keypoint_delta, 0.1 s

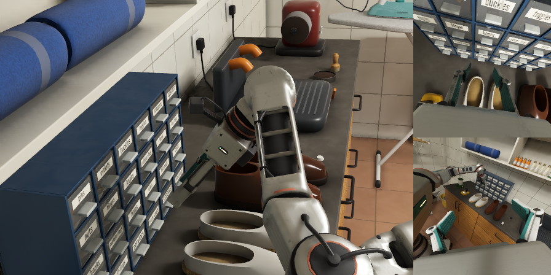R 672 319 1103, -92 26 -30, -38 -43 82, 144. L -76 557 897, -62 77 17, 28 1 96, 62. Camera 749, -3 45 89, 100 6 0

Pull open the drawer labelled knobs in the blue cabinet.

R500500500 L489502503
